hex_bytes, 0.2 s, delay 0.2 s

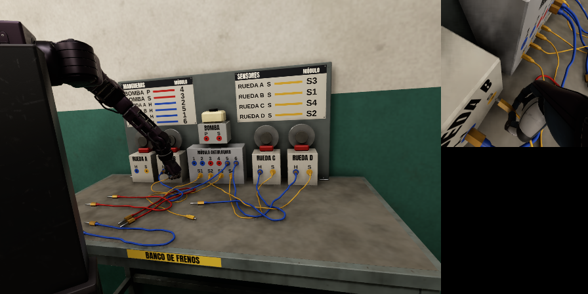R -259 378 1093, -44 80 40, 83 54 -17, 0, tips 15 29 91, 16 46 92, 6 37 52, -8 36 47, -18 36 42. Base. Camera 423, -2 22 97, 100 7 0

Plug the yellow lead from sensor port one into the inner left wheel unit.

80E7F8803800800800FFF800800800800800800800800800800800800800800800800800800
